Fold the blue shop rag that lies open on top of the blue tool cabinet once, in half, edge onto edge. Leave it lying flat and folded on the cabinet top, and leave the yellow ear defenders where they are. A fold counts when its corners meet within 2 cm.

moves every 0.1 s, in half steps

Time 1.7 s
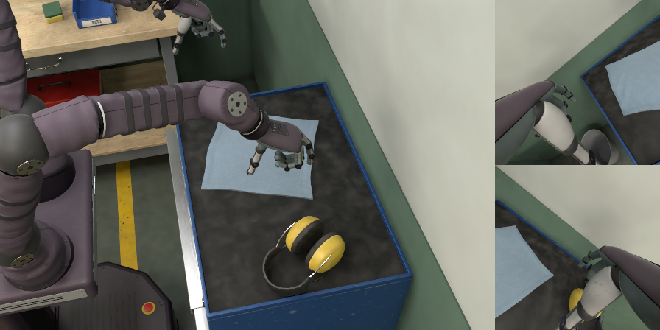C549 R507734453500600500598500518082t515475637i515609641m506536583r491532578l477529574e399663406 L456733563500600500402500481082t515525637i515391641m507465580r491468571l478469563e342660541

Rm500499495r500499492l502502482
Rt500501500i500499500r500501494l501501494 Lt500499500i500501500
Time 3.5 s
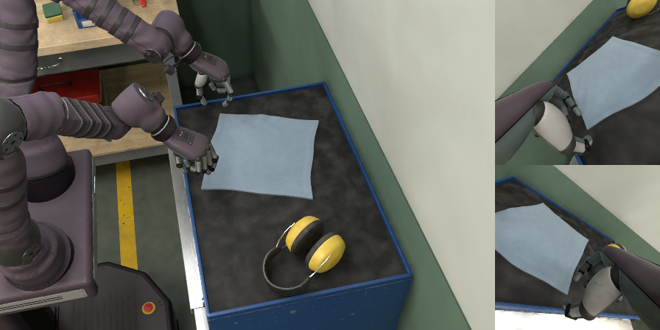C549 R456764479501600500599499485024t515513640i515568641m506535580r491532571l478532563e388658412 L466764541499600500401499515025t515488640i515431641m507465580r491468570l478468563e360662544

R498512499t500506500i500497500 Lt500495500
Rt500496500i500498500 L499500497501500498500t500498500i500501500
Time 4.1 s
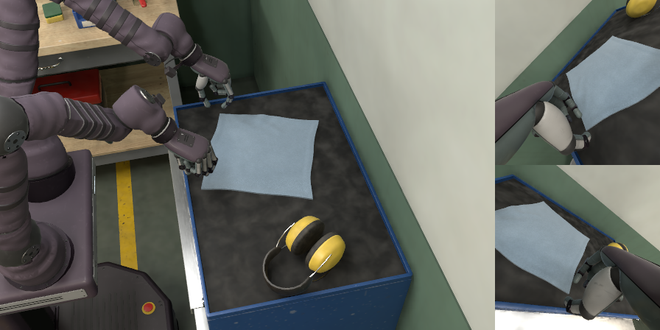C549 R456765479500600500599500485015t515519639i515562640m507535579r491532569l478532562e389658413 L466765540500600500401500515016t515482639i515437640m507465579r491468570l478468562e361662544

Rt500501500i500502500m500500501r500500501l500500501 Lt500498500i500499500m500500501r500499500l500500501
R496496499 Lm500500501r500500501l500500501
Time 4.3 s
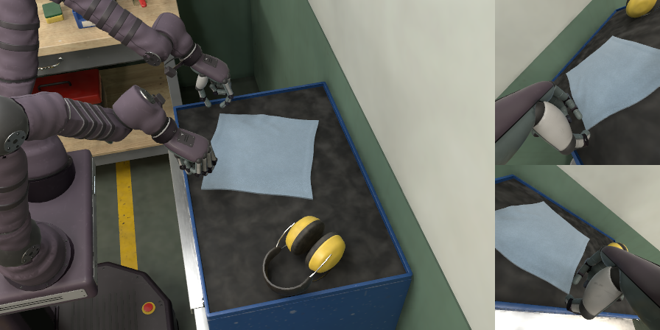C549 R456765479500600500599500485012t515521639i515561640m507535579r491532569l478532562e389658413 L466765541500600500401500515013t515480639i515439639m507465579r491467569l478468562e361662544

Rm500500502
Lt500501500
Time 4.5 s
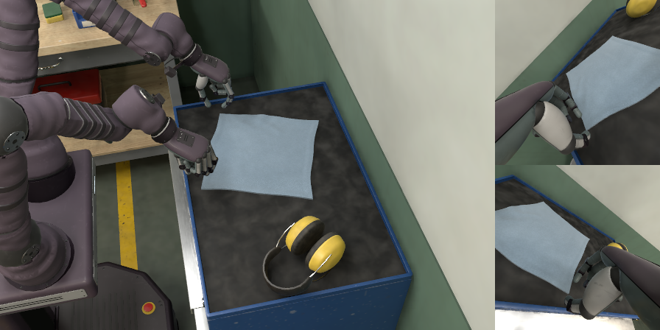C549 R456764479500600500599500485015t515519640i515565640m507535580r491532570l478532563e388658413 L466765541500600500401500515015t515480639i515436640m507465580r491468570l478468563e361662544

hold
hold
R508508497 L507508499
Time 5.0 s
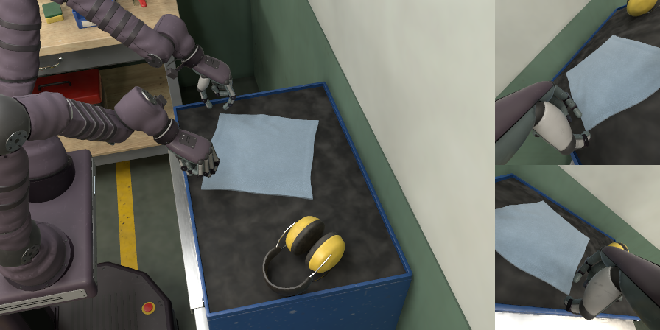C549 R458766478500600500599500485015t515519640i515565640m507535580r491532570l478532563e389658414 L467767540500600500401500515016t515481639i515436640m507465580r491468570l478468563e362663545

R526540495 L523540496
R519542495 L517540496
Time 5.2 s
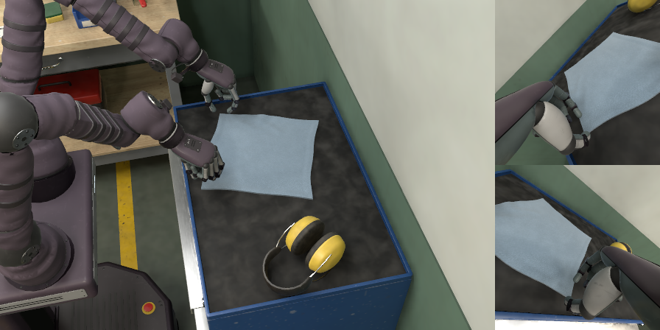C549 R460770478500600500599500485015t515519640i515565640m507535580r491532570l478532563e392659416 L470770540500600500401500515016t515481639i515436640m507465580r491468570l478468563e366664545

R512540496 L510536497
R506532496 L505530498
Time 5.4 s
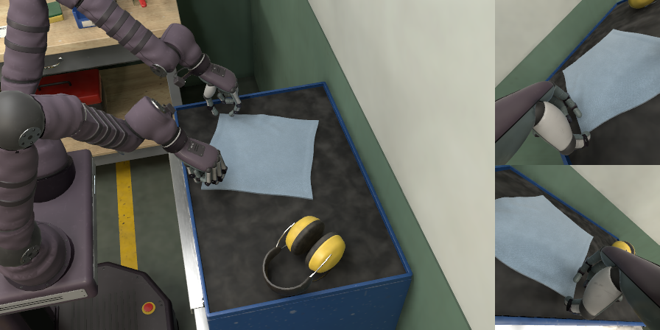C549 R461773478500600500599500485015t515519640i515565640m507535580r491532570l478532563e394660418 L471773540500600500401500515016t515481639i515436640m507465580r491468570l478468563e369664544

R501524498 L503522499
hold
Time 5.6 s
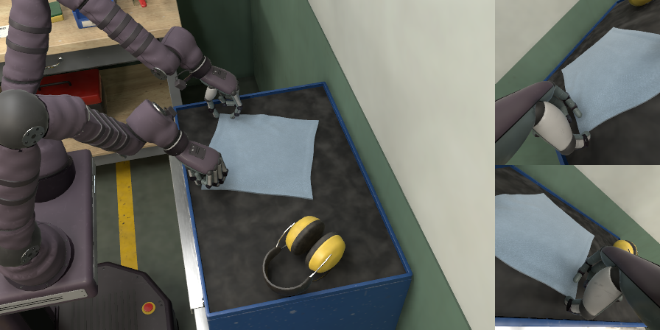C549 R462775478501600500599499485015t515519640i515564640m507535580r491532570l478532563e395660419 L471775540500600500401500515015t515481639i515436640m507465580r491468570l478468563e371664544

R499506497i500500501
hold
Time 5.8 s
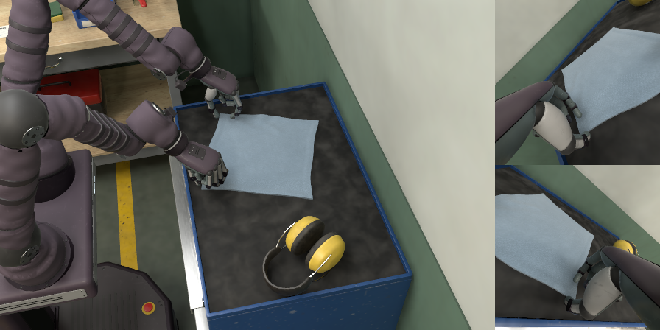C549 R462775478501600500599499485015t515519640i515564640m507535580r491532570l478532563e395660419 L471775540501600500401501515015t515481639i515437640m507465580r491468570l478468563e371664543

Li500498501
Li499498501
Ri500502501
R498504499t500502500i500500501 Lt500498500i500500501
R501504498t500506499i500496499m500500498r500500498l500500498 L500502500t500494499i500504499m500500498r500500499l500500499
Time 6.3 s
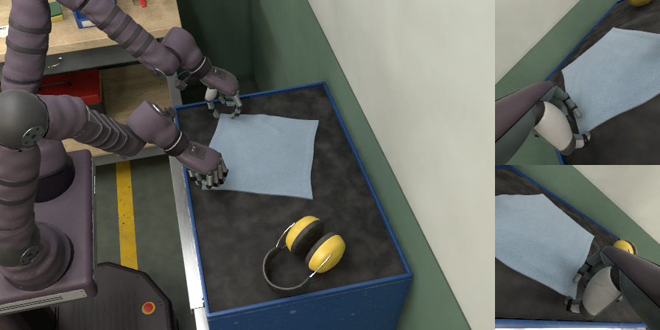C549 R462775478501600500599499485014t515520640i515563640m507535580r491532570l478532563e395660419 L471775540501600500401501515014t515480639i515437640m507465580r491468570l478468563e371664543

R503504497t500510499i500492498m500500496r500500496l500500497 L503502499t500490499i501508498m500500496r500500496l500500497
R505504498t501510498i501491497 L505502498t501490498i501509497
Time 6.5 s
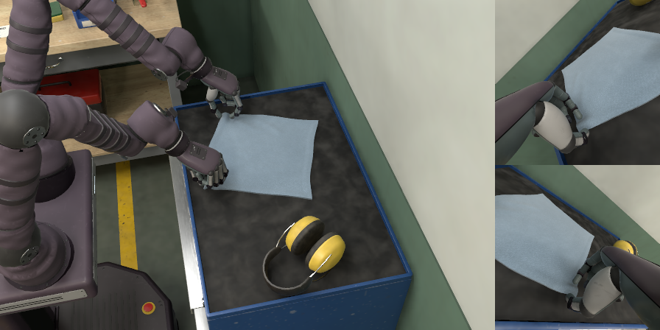C549 R463775478501600500599499485005t515526639i515558638m507535577r491532568l478532560e395661419 L472775540500600500401500515005t515474639i516442638m507465577r491468567l478468561e371665543

R505502498t501508498i501492498m500500496r500500496l500500497 L505502498t501492499m500500496r500500496l500500497
R506500496t500506499m500500496r500501496l500501497 L505500498t500495499i500505499m500500496r500499496l500499497
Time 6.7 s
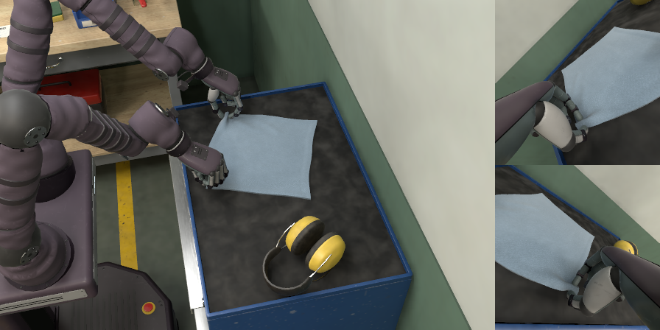C549 R463775478501600500599499485000t516530638i516554637m507535575r491532565l478532559e396661419 L472776540500600500401500515000t516470638i516446637m507465575r491468565l478468559e372665543

R508500497i500496500m500500496l500501497 L507500499t500496500m500500496l500499497
R508500497t500505499m500500496r500501497l500501497 L508498497t500495499i500504500m500500496r500499497l500499497
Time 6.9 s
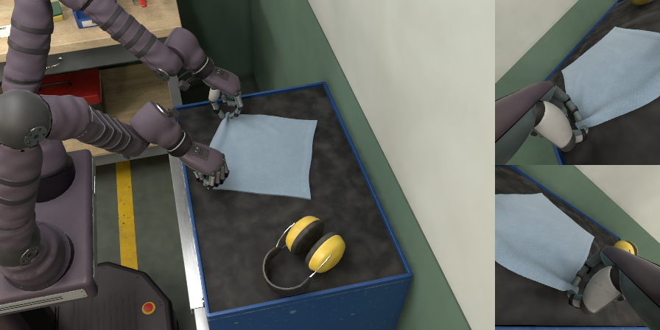C549 R464775478501600500599499485000t515531638i516551637m507535572r491533563l478533557e396661419 L473775540500600500401500515000t516470638i516447637m507465572r491467563l478467557e373665543

Rt500505499i500497500m500500496r500501497l500501497 L507500499t500494499i501504500m500500496r500499497l500499497
R503500497i500497500m500500496r500501497l500501497 Lt500494499i501504500m500500496r500499497l500499497
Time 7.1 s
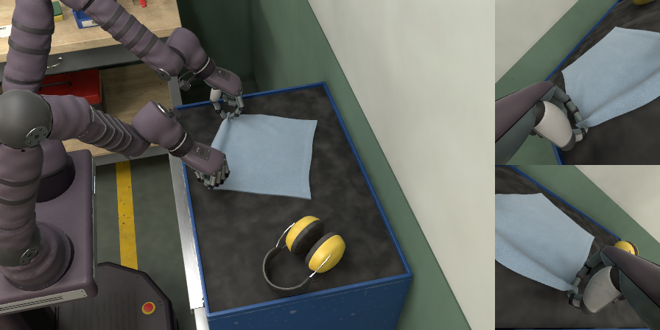C549 R464775478500600500599500485000t515531638i516550637m507535569r491534561l478533555e396661419 L474775540500600500401500515000t516468638i516449637m507465569r491466561l478467555e373665543

R503492497t501505499i500497500m500501497r500501497l500501497 L503492499m500499497r500499497l500499497
R505482498t501506499i500497500m500501498r500501497l499501498 L503482497t499494499i500504500m500499498r500499497
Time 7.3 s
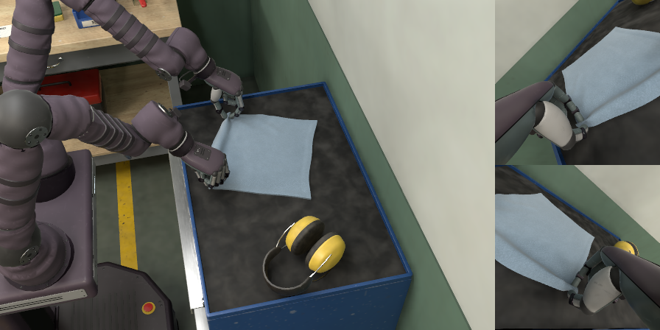C549 R465775477500600500599500485000t515531638i516550638m507536567r491534559l478534553e396661419 L474775540500600500401500515000t517468638i517449638m507464567r491465559l478466553e373665544

R514464497t501507499i500496500m500502498r499501498 L514462497t499493498i500504499m500498498r500498498l499499498
R527444496r499502499l499502499 L528442494i500505499l499499499
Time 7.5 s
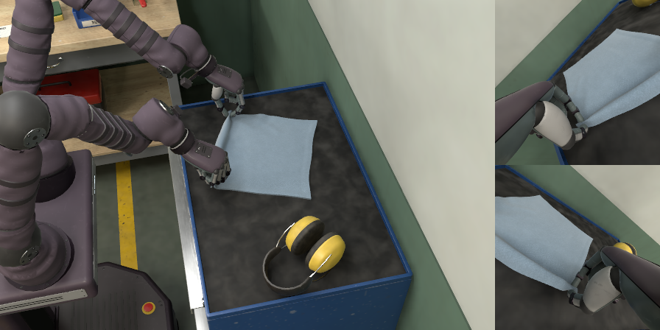C549 R466773477500600500599500485000t515532638i516550638m507536567r491535558l477534553e396661418 L475773540500600500401500515000t516468639i516450638m507464567r491465558l478466552e373665544

R542430493t501508498i501495498 L542430491t500492498i500506498l499499499
R551426491i501494498 L552426489l500499500
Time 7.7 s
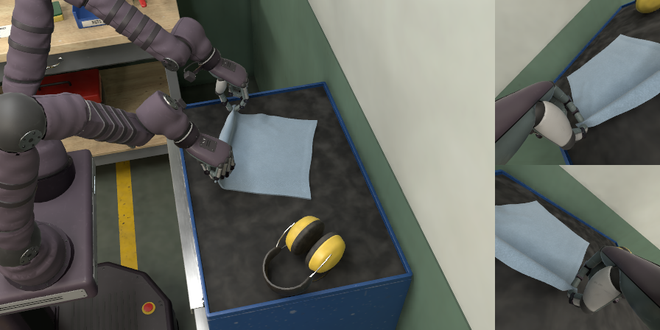C549 R469768477500600500599500485000t515532639i516550639m507537566r490536558l477536552e395660417 L478768539500600500401500515000t516468638i516450639m507463566r491464558l477465552e372666545

R547438491t501509498 L547438491
R531460493 L528460494
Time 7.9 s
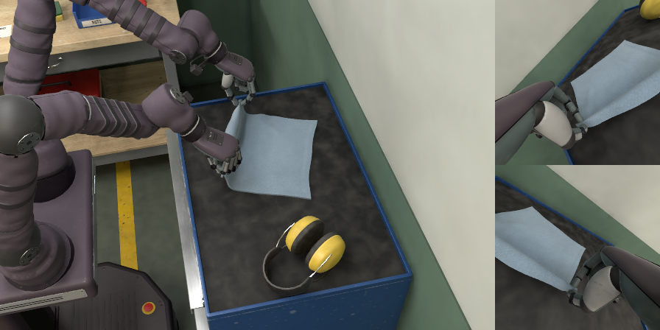C549 R474761476500600500599500485000t515532639i516550639m507537566r490536558l477536552e394660415 L483761538500600500401500515000t516467639i515450639m507463566r491464558l477464552e374666546

L512480496
Ri501493498 Li501507498
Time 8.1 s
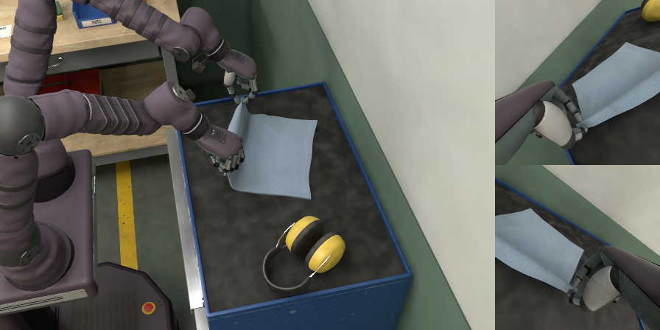C549 R475760476500600500599500485000t515533639i516550639m507537566r490536558l477536552e394660415 L484760538500600500401500515000t516467639i515450639m507463566r491464558l477464552e374666546

hold
Lt500492498
Rt501510497 Lt500491498
Ri500493497
Li501507497
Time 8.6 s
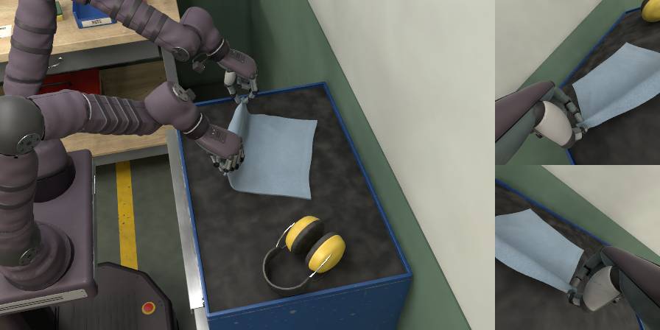C549 R475760476500600500599500485000t515532639i516550639m507537566r490536558l477536552e394660415 L484760538500600500401500515000t516467639i515450639m507463566r491464558l477464552e374666546

L496498499i501508497
hold
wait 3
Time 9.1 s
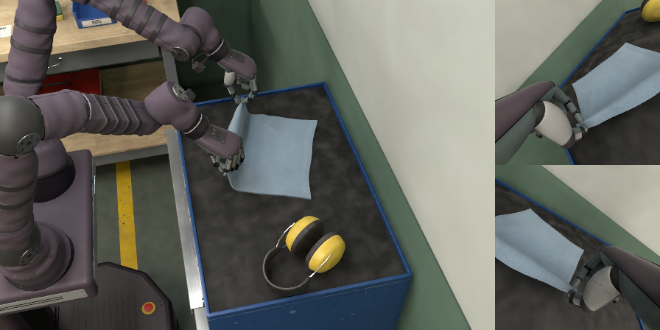C549 R475760476500600500599500485000t515532639i515550639m507537566r490536558l477536552e394660415 L484760538500600500401500515000t516467639i515450639m507463566r491464558l477464552e374666546

R512486496 L512484496
R531470493 L531470493
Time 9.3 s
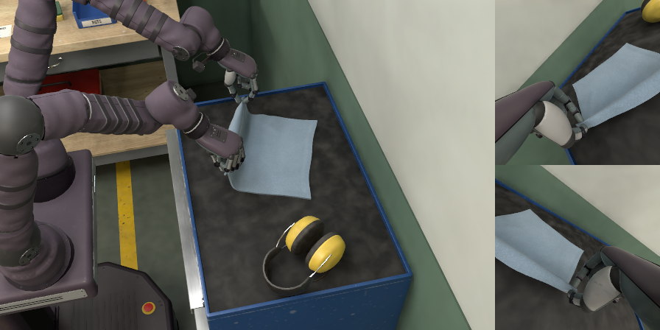C549 R476759476500600500599500485000t515532639i515550639m507537566r490536558l477536552e394660415 L485759538500600500401500515000t516467639i515450639m507463566r491464558l477464552e374666546

R549454490 L549454490
R564446487 L564446487500498500500
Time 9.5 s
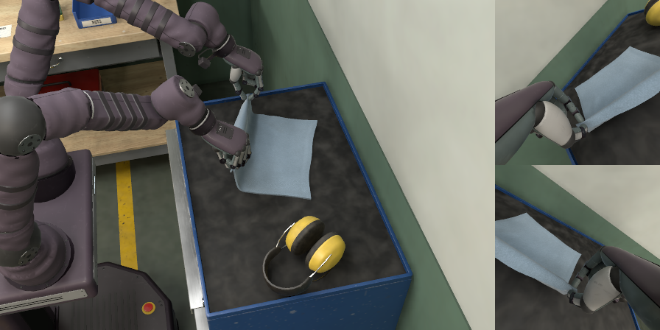C549 R479756475500600500599500485000t515532639i515550639m507537566r490536558l477536552e395660415 L488756538500600500401500515000t516467639i515450639m507463566r491464558l477464552e376667545

R575446485 L576444483
R587456483 L585456482
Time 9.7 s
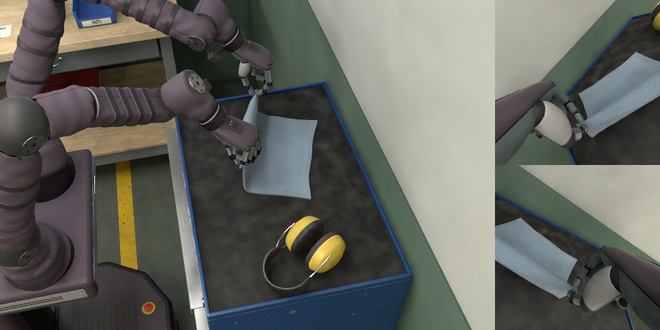C549 R487751474500600500599500485000t515532639i515550639m507537566r490536558l477536552e396661415 L496751536500600500401500514000t515467639i515450639m507463566r491464558l477464552e380669545

R591486483500498500500 L592486481
R592518481 L592520481
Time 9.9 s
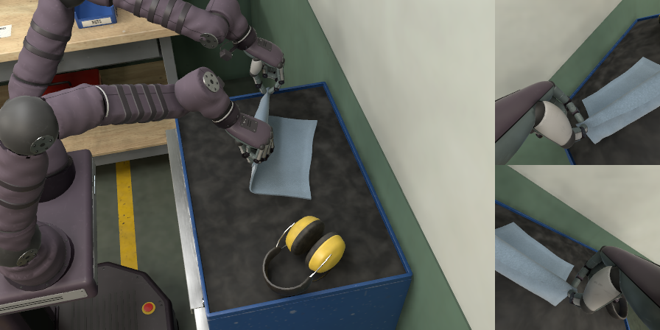C549 R495750473500600500599500486000t515532639i515550639m507537566r490536558l477536552e400662417 L504750535500600500401500514000t515467639i515450639m507463566r491464558l477464552e386672544

R587548483 L585550482
R580566485 L578566484
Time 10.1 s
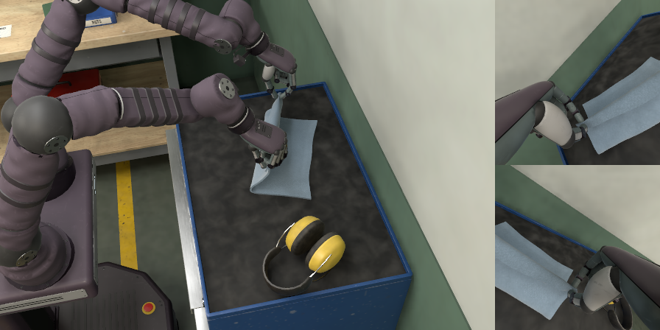C549 R502754471500600500599500486000t515532639i515550639m507537566r490536558l477536552e404665419 L511754533499600500401499514000t515467639i515450639m507463566r491464558l477464552e394676543

R571576485 L571574485
R565576488 L565574488e572562492
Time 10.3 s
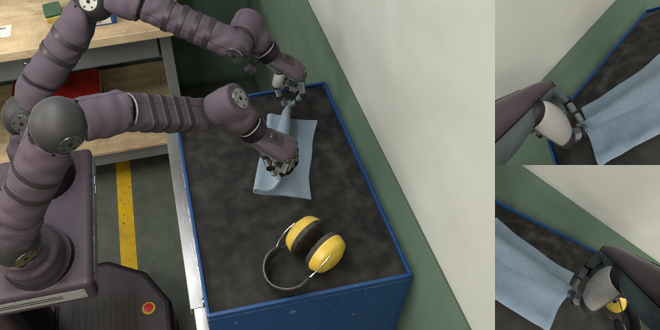C549 R508761470500600500599500486000t515532639i515550639m507537566r490536558l477536552e409668422 L517761532499600500401499514000t515467639i515450639m507463566r491464558l477464552e400681542

R558568489 L556568488
R549558490 L549558492
